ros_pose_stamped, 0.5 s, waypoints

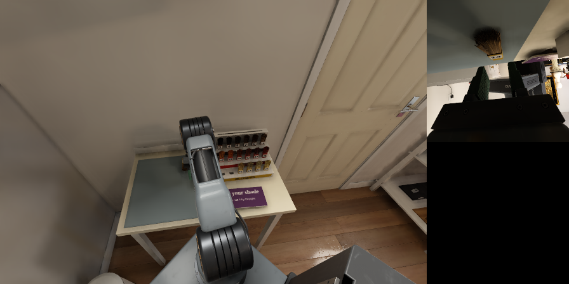R 400 -205 54, -57 44 -69, -61 -79 0, 36. Base. Head -48 44. Camera -5 106 783, 48 -53 -70, -74 -67 0
pose: {position: {x: 0.3995, y: -0.2050, z: 0.0542}, orientation: {x: -0.870, y: 0.297, z: 0.373, w: 0.129}}
gripper: {position: 0.0357}
base: {forward: 0.0000, left: 0.0000, turn_left: 0.000}
head: {pan: -0.835, tilt: 0.773}

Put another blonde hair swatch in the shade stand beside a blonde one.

pose: {position: {x: 0.3989, y: -0.2056, z: 0.0320}, orientation: {x: -0.871, y: 0.298, z: 0.369, w: 0.126}}
base: {forward: 0.0001, left: -0.0001, turn_left: 0.000}
